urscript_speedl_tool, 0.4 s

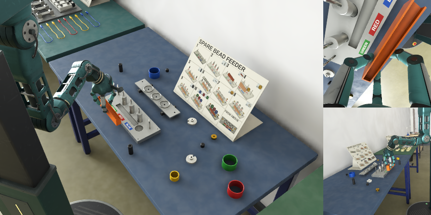R -269 1002 1087, -1 100 0, -82 0 -57, 41, tips 0 -17 156, 30 17 153, -30 17 152. Base. Camera 1078, -1 69 73, 100 1 0

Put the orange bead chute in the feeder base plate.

speedl(in_tool([0.054, -0.131, -0.008, 0.00, 0.00, 0.00]), a=5)
rq_move(210)
set_thumb([0.000, 0.000, 0.000])
set_index([0.000, 0.000, 0.000])
set_middle([0.000, 0.000, 0.000])
set_base([0.000, 0.000, 0.000])
